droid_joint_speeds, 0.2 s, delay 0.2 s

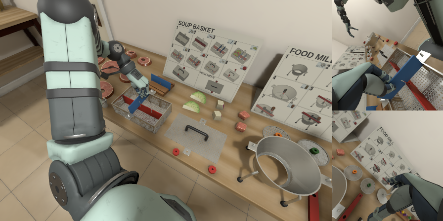R joints 170 36 22 107 44 -22 -30, 502 -286 257, 0 0 -100, 100 0 0, 81, tips 13 -10 103, 18 89 104, 3 89 105, -11 90 102. L joints 144 27 -48 95 -69 -51 -85, 388 393 99, 4 -1 -100, -12 99 -1, 0, tips 12 -31 105, 20 -42 105, 5 -42 106, -8 -36 47. Torso joints 680. Base. Head 38 52. Camera 113 46 546, 48 37 -79, 61 -79 0

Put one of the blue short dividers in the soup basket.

[0.00, 0.00, 0.00, 0.00, 0.00, 0.00, 0.00, 0.00, 0.000, 0.000, 0.000, 0.000, 0.000, 0.000, 0.000, 0.000, 0.000, 0.000, 0.000, 0.000, 0.00, -0.01, 0.00, 0.01, 0.00, 0.00, 0.00, 1.00, 0.000, 0.000, 0.000, 0.000, 0.000, 0.000, 0.000, 0.000, 0.000, 0.000, 0.000, 0.000, 0.000, 0.000, 0.000, 0.00, 0.00, 0.00]
